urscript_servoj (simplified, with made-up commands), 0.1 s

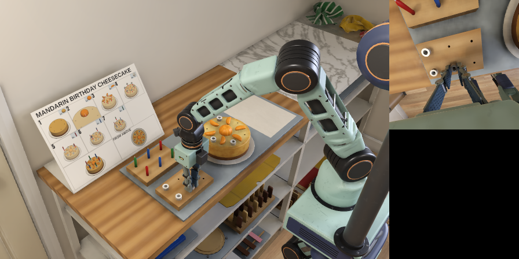R joints -55 30 -31 114 22 42 10, 412 223 55, 0 0 -100, 3 -100 0, 18. Torso joints 379. Base. Camera -165 855 1016, 51 -57 -65, -74 -67 1
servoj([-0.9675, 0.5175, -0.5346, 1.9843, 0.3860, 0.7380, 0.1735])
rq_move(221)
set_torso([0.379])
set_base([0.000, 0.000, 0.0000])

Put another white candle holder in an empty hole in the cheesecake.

servoj([-0.9730, 0.5052, -0.5411, 1.9819, 0.3760, 0.7511, 0.1815])
rq_move(239)
set_base([0.000, 0.000, -0.0001])
